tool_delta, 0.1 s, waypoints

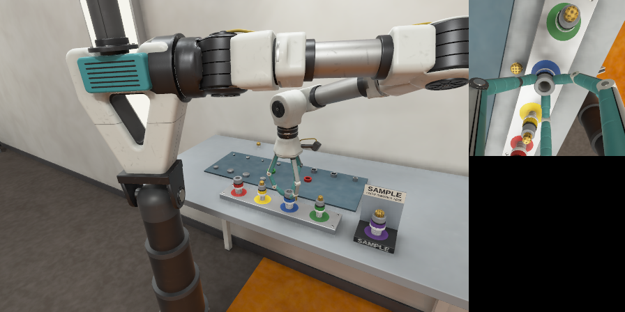R 139 485 723, 3 100 1, -71 2 -71, 25, tips 0 -23 198, 16 7 197, -15 7 197. Base. Camera 561, -3 42 91, 100 8 0

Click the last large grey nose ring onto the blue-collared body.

R501500499498500500486t500526491i471479486m526480487 B500501500
